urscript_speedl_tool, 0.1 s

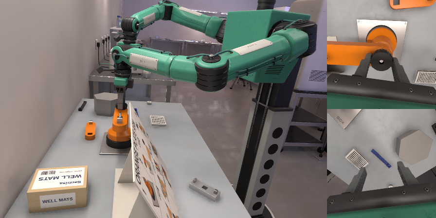R -165 218 1217, 0 100 0, -92 0 39, 70. L -149 327 932, -1 100 0, 1 0 100, 46. Base. Camera 515, 3 34 94, 100 -9 0

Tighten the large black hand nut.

speedl(in_tool([0.000, 0.000, 0.000, 0.00, 0.00, 0.00]), a=5) # right
rq_move(92) # right
speedl(in_tool([0.001, 0.001, -0.004, 0.00, 0.00, 0.11]), a=5) # left
rq_move(159) # left
set_base([0.000, 0.000, 0.00])
